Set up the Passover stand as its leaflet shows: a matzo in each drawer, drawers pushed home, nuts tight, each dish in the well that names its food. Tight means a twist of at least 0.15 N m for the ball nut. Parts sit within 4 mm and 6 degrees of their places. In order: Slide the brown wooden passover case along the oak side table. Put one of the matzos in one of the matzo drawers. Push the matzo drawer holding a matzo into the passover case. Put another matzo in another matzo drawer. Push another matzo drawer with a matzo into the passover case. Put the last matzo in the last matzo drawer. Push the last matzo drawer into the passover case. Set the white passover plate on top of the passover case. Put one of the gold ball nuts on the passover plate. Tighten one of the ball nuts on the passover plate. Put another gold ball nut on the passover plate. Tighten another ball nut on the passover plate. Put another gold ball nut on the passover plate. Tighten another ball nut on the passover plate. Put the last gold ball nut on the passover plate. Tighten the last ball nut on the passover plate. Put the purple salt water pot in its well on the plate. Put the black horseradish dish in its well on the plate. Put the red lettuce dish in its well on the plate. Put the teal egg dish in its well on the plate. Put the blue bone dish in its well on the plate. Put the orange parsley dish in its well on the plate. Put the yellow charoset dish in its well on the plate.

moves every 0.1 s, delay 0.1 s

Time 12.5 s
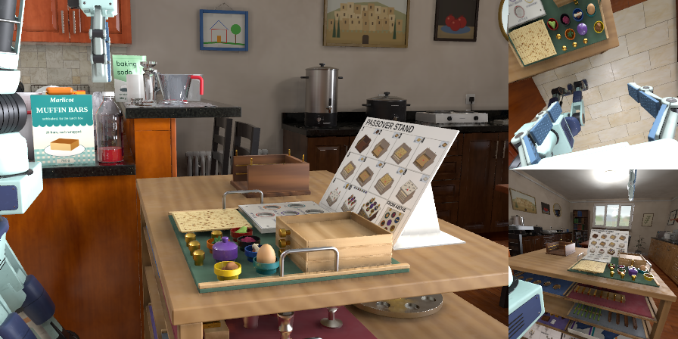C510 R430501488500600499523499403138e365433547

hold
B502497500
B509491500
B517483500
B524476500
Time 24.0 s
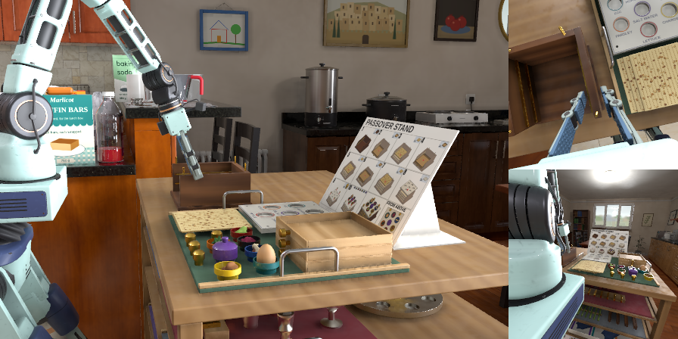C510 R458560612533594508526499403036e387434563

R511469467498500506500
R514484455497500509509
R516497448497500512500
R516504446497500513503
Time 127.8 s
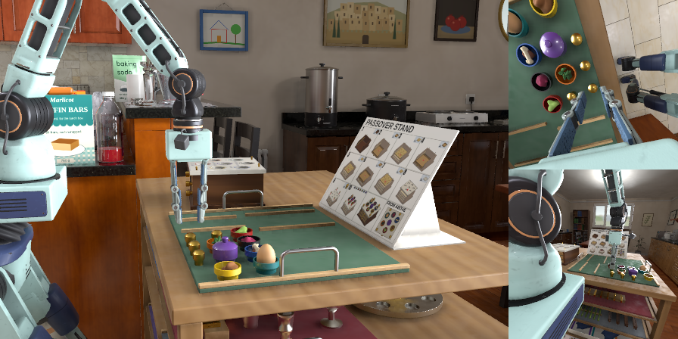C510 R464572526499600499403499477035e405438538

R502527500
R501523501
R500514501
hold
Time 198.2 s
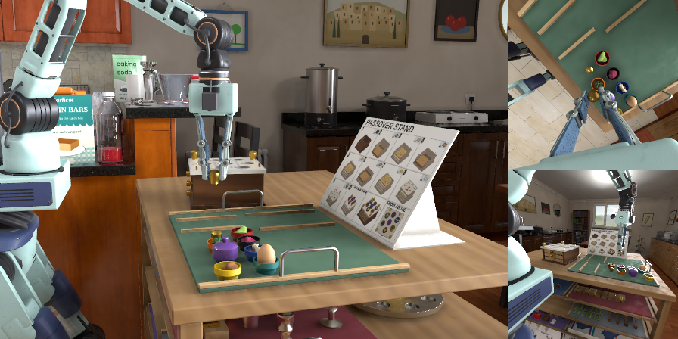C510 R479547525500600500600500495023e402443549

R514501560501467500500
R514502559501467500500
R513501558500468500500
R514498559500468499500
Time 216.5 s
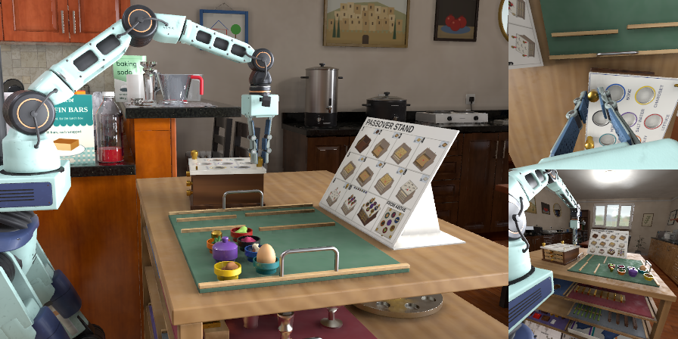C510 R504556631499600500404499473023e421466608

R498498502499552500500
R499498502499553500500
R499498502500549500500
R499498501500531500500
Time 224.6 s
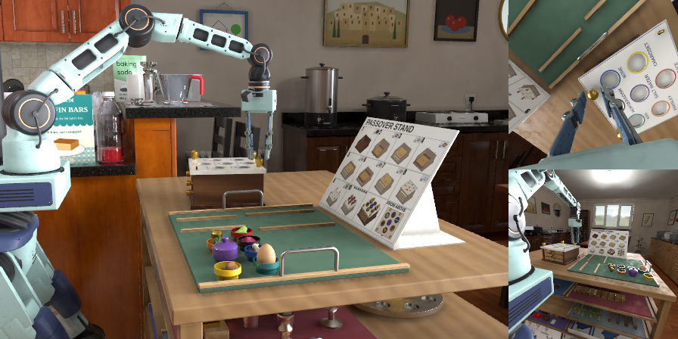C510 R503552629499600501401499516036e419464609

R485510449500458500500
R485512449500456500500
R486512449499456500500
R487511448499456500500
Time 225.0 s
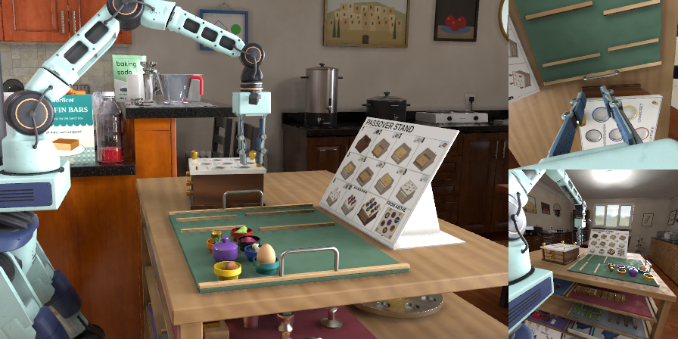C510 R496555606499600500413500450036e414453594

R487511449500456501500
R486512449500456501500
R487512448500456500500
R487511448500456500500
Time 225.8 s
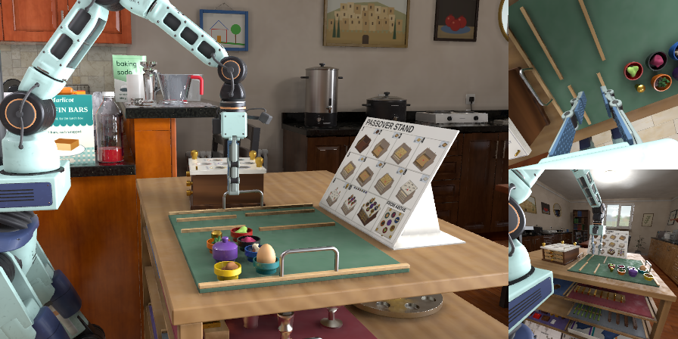C510 R485565560500600499527499404036e412447567

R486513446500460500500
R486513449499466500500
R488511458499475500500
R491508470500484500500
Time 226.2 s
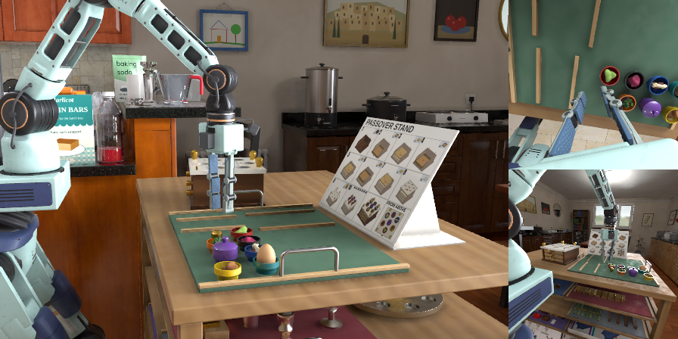C510 R480570540501600500570500429036e412448557

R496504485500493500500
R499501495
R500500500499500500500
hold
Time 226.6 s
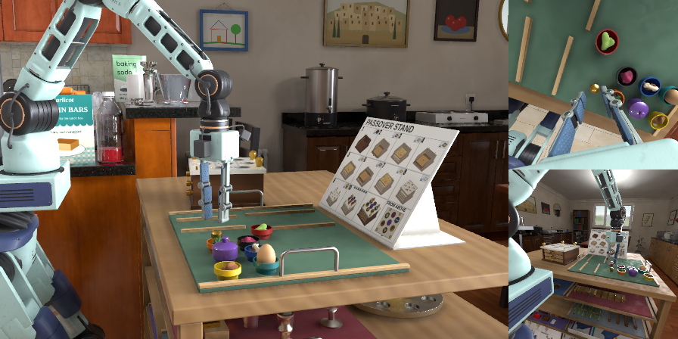C510 R478573531501600500580499440036e412448552

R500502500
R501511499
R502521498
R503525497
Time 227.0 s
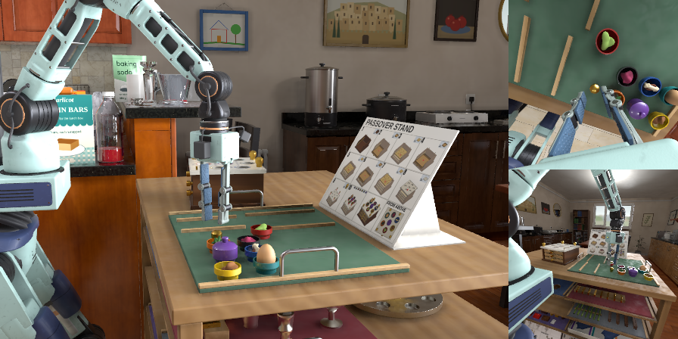C510 R478576531501600500580499440036e414451551

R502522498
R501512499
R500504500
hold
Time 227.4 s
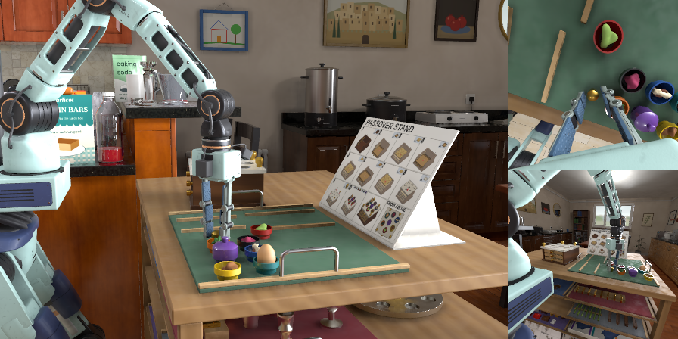C510 R479583530500600500580499440036e417454550

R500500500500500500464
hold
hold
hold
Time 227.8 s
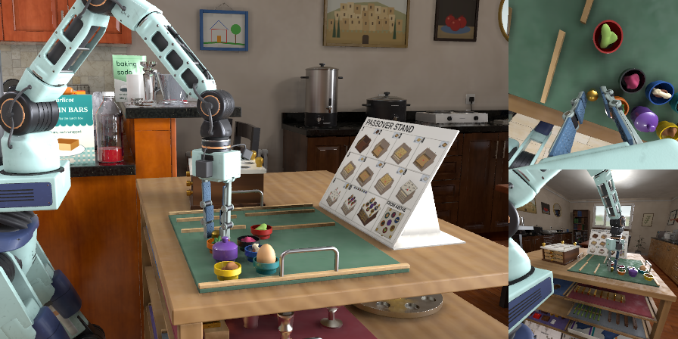C510 R479583530501600499580499440030e417454550

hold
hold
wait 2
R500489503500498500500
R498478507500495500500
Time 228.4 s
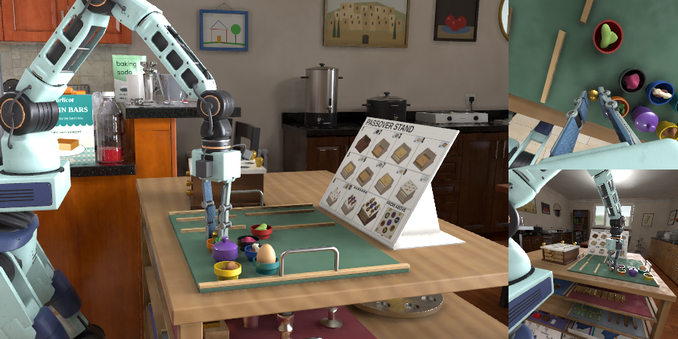C510 R478583531500600500580499440023e417453550

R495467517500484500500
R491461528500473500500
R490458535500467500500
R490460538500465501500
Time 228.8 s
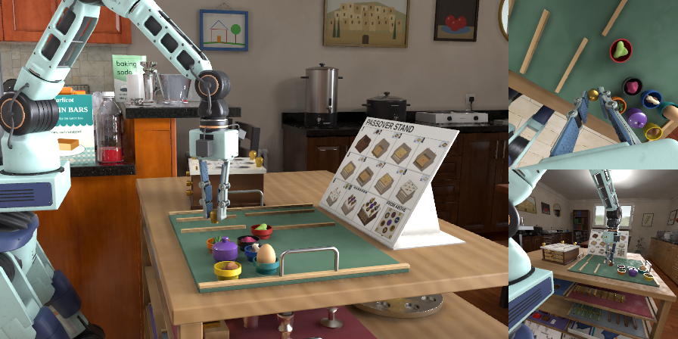C510 R476568539502600499594498466023e405444555

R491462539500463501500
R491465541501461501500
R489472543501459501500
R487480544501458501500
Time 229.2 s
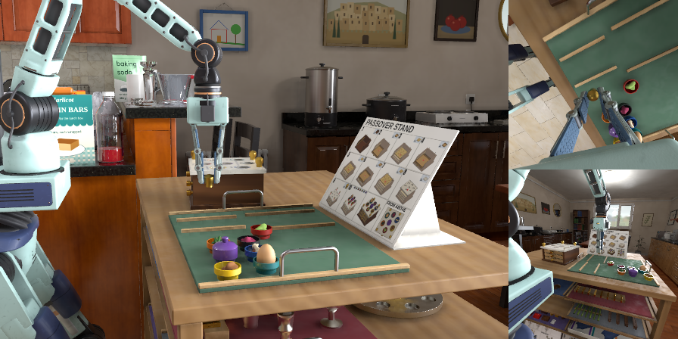C510 R472553555501600500599499515023e396438559

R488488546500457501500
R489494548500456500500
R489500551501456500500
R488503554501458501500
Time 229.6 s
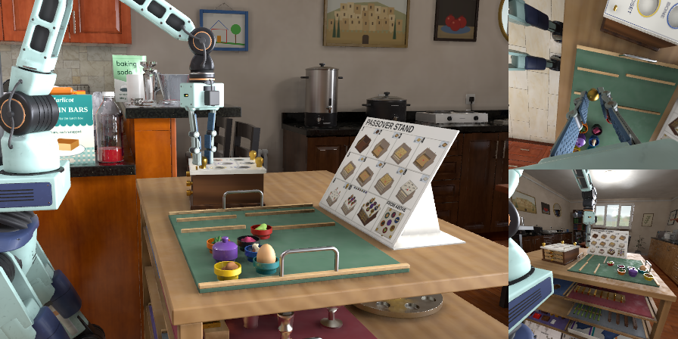C510 R466547578501600500563499578023e390435565

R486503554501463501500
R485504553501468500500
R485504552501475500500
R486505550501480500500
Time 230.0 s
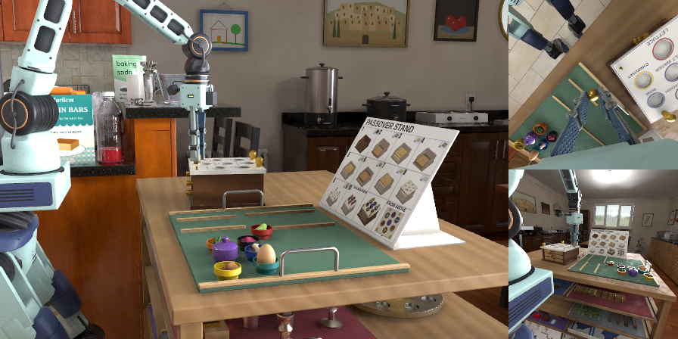C510 R461549598500600501519500598023e390436568

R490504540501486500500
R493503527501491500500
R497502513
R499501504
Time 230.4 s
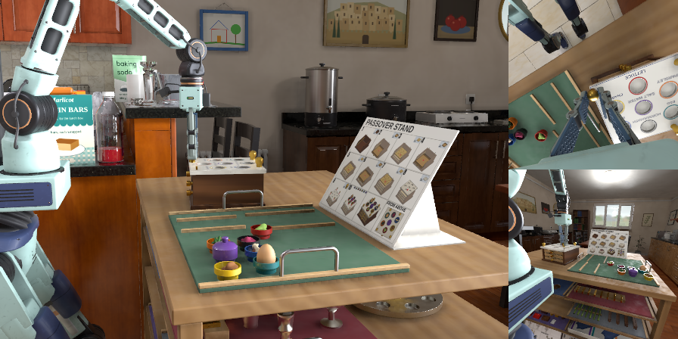C510 R456551615500600501496499600023e394437571

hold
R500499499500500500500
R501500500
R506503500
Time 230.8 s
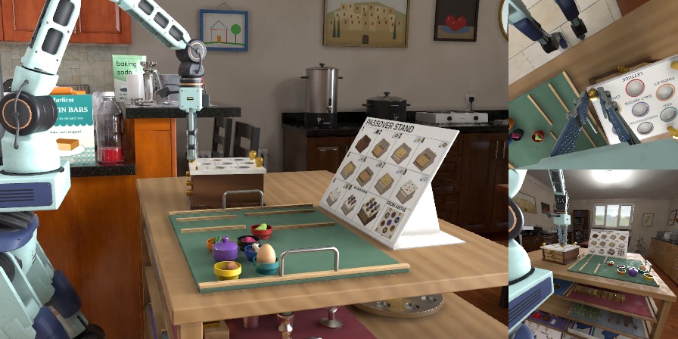C510 R455551616500600501496499600023e394437571

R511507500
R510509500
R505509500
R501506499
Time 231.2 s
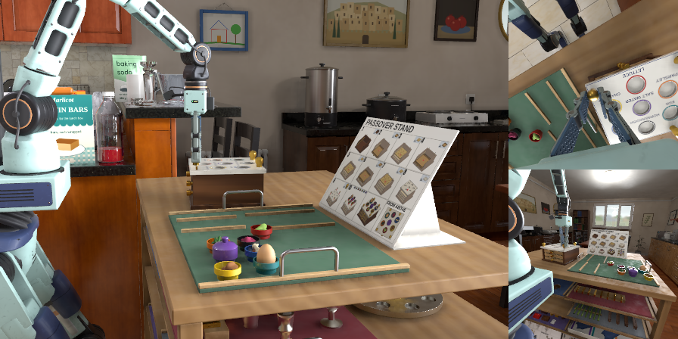C510 R459553616499600501496499600023e398439571

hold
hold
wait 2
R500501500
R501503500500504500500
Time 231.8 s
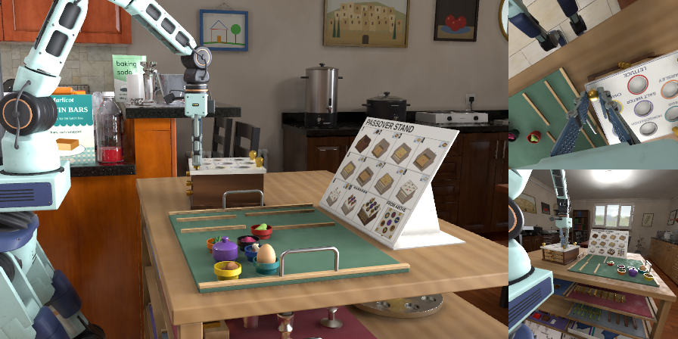C510 R459555616500600501496499600023e399439571

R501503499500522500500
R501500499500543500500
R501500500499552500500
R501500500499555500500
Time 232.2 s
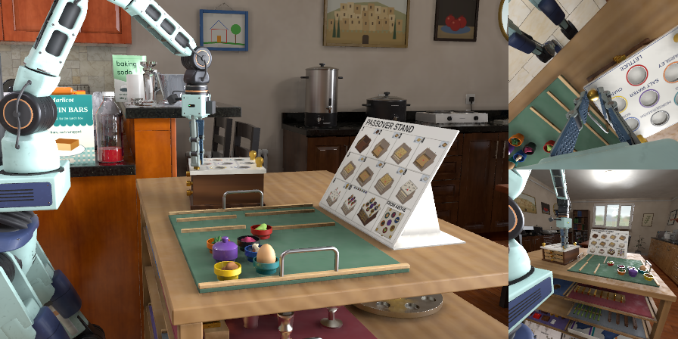C510 R459556616500600501537499593023e398439574

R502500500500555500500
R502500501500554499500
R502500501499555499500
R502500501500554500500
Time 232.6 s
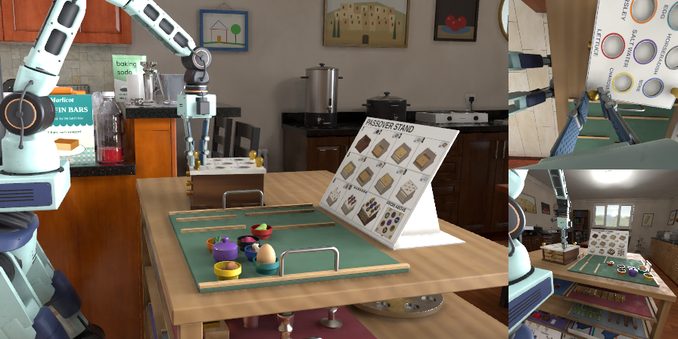C510 R459556616501600500593499536023e396438578

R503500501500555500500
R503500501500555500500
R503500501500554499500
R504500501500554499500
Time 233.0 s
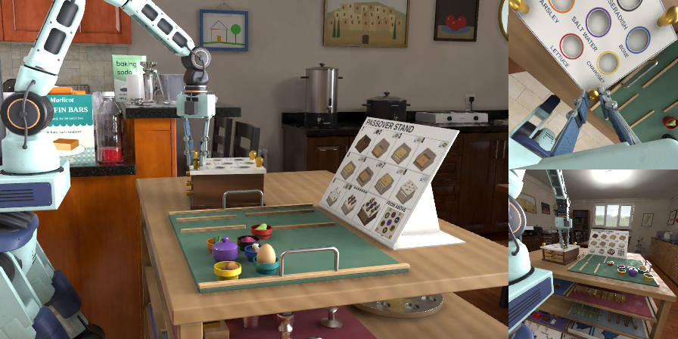C510 R458556616500600500594500466023e395438580

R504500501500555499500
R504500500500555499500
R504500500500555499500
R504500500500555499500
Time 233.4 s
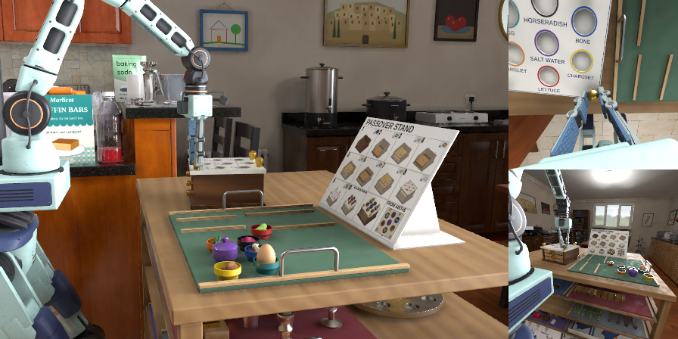C510 R458556616499600499540500408023e393438583

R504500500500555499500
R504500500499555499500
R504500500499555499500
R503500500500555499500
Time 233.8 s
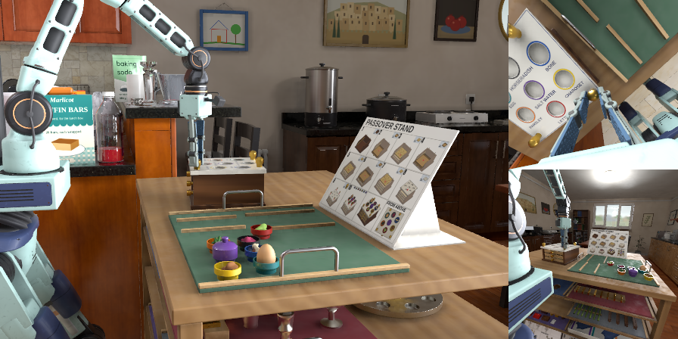C510 R458556616499600499460499408023e392438586

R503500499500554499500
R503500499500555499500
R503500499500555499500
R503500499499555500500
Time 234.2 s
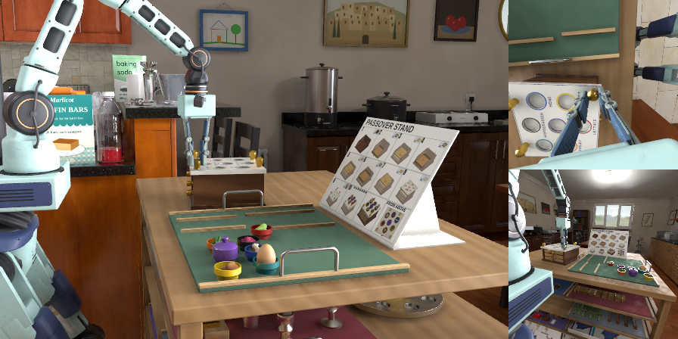C510 R458556617498600500406499466023e391438589

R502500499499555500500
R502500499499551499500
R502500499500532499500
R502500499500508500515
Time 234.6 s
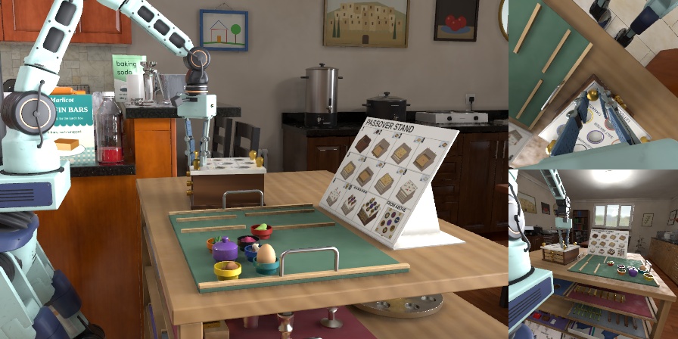C510 R459556617499600501410498544023e390438592

R501500499500480500509
R501500500500457499500
R500500500500448499500
R499500501500447500500
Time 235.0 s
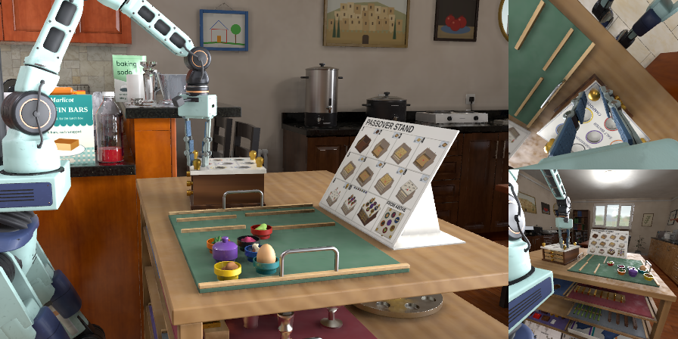C510 R459556616499600501403499522032e390438591

R500500500500446500500
R500499500500446500500
R500500500500447500500
R500500501500447500500
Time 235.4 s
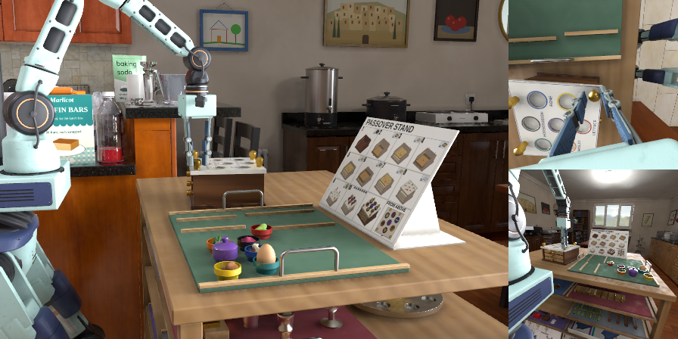C510 R459556616499600499422499437032e392438587

R501500500500446500500
R500500500500446500500
R500500499500447500500
R500500500500447500500
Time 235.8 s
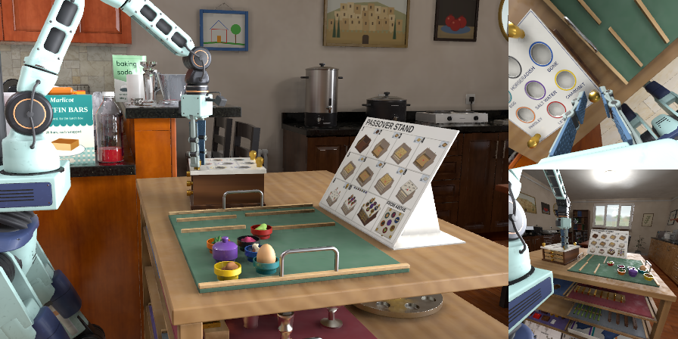C510 R459556616500600499492499400032e393438584

R500500500500447500500
R500500500500447500500
R500500500500447500500
R500500500500446501500
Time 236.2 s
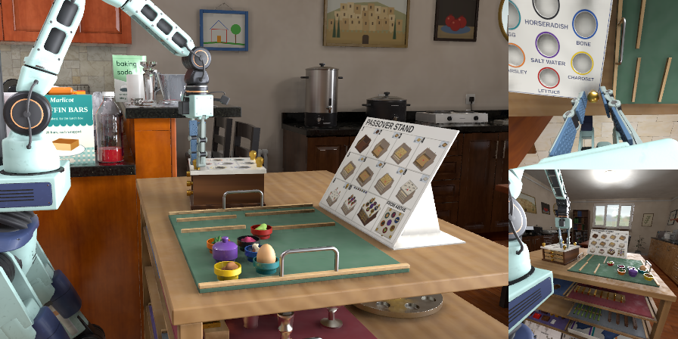C510 R459556616501600499558499419032e394438582

R500500500500446501500
R500500500500447500500
R499500500500447500500
R500500500500447500500
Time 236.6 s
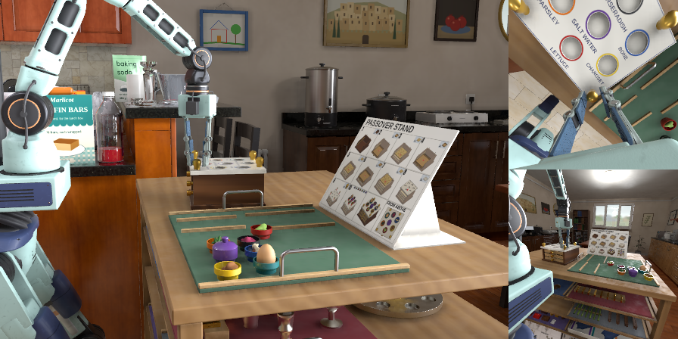C510 R459556616501600500599499487032e396438579

R500500500501447500500
R500500500500446500500
R500500500500447500500
R501500500500447500500
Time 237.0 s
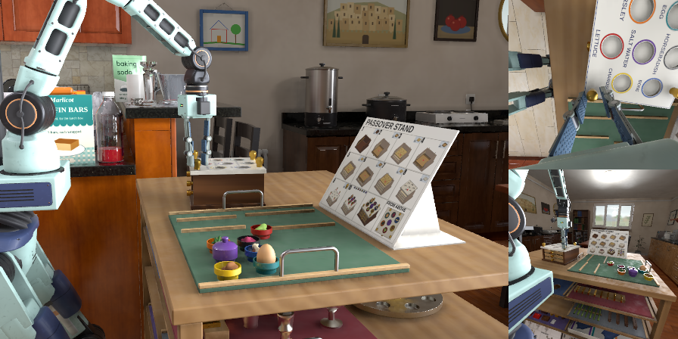C510 R459556616501600501578499562032e397438576

R500500499500447500500
R500500500500450500500
R500500500500469500500
hold
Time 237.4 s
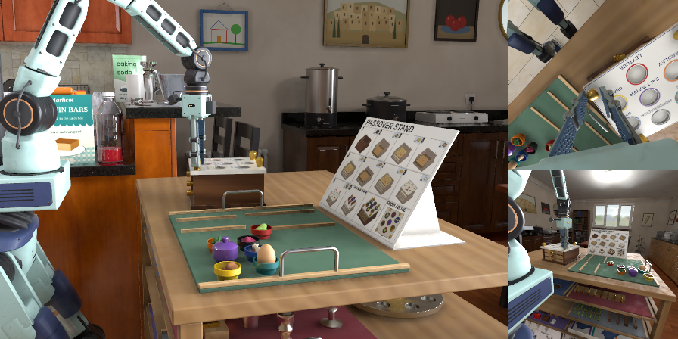C510 R459556616500600501505499600032e399439572

hold
hold
R500500500500500500467
hold
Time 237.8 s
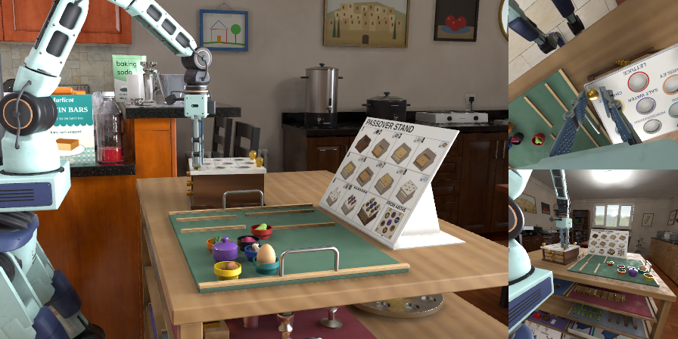C510 R459556616500600501502499600032e399439572

hold
R500500500
R500500500500504500500
R500500500500523500500
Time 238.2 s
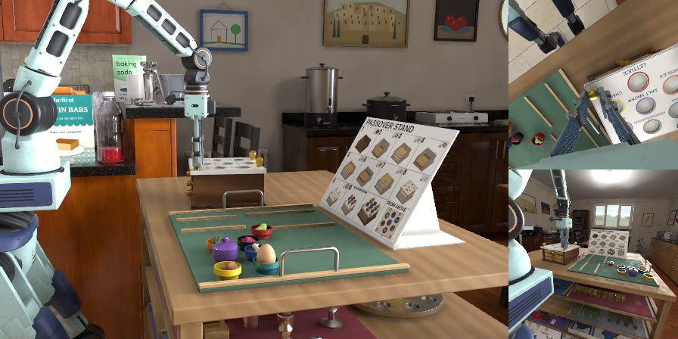C510 R459556616500600501502499600023e399439572

R500500500500543500500
R500500500500551500500
R500500501500553500500
R500500501500554500500
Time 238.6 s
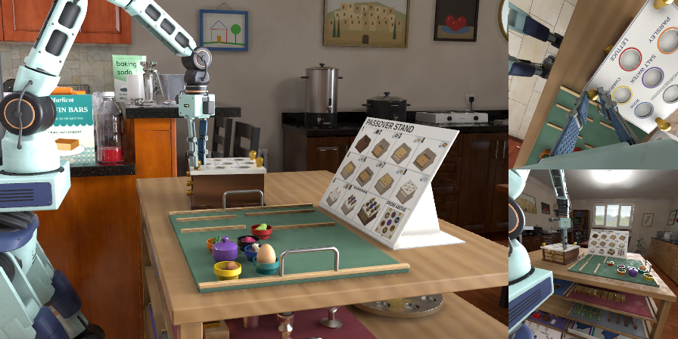C510 R459556616500600501561499580023e398439574

R500500502500553500500
R501500502500553500500
R501500502500553500500
R502500502500553500500
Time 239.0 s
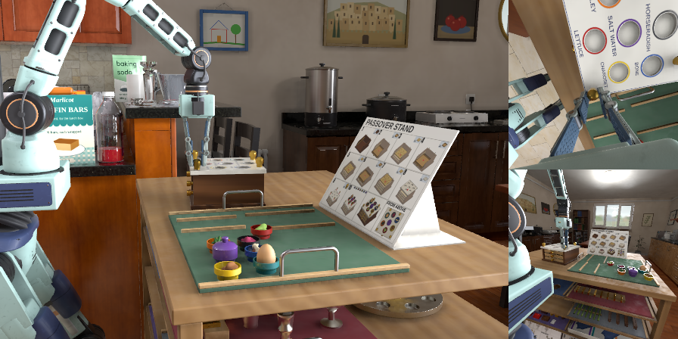C510 R459556615500600500600500501023e396438579

R502500502500553500500
R503500502500553499500
R503500502500554499500
R503500502500554499500
